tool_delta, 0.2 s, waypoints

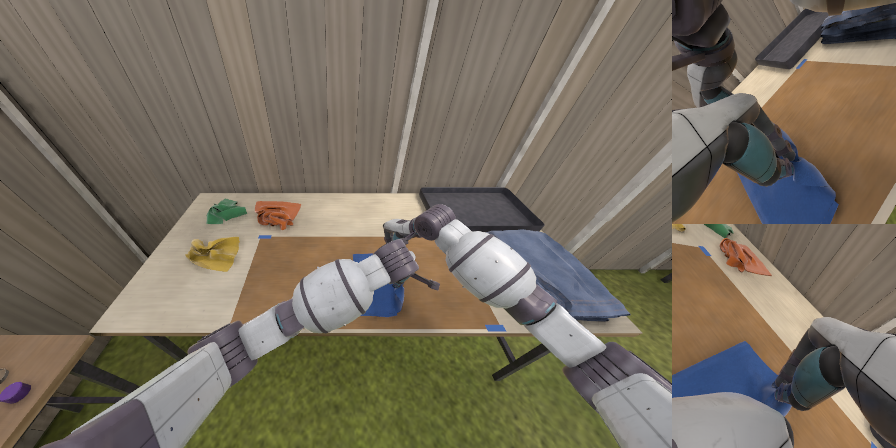R 208 640 572, -1 100 1, -42 -1 91, 0, tips 19 44 154, 26 60 154, 6 61 153. L 208 639 431, 0 100 1, -42 1 -91, 0, tips 21 -44 154, 31 -62 155, 6 -60 153. Base. Head 0 42. Camera 1549, 0 67 74, 100 0 0

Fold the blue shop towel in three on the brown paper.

R514506505500500500500t506530489i503483493m500494497 L488507505500500500500t504470488i498519492m501506497 B500500500 E500500
